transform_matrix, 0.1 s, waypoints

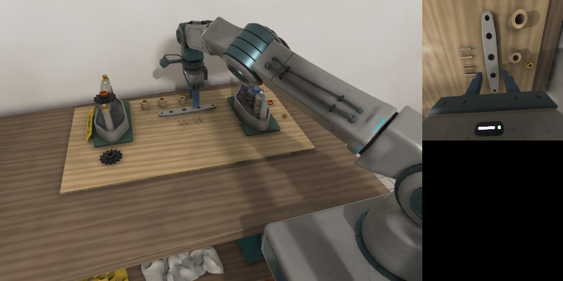R 734 226 54, 0 0 -100, 100 -1 0, 46. Base. Camera -132 403 613, 74 -20 -64, -27 -96 -1
matrix: 0.014 1.000 0.003 0.734 1.000 -0.014 0.001 0.226 0.001 0.003 -1.000 0.054; gripper: 0.046
base: 0.000 0.000 0.000

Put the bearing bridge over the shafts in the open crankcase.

matrix: 0.009 1.000 -0.001 0.734 1.000 -0.009 0.008 0.226 0.008 -0.001 -1.000 0.052
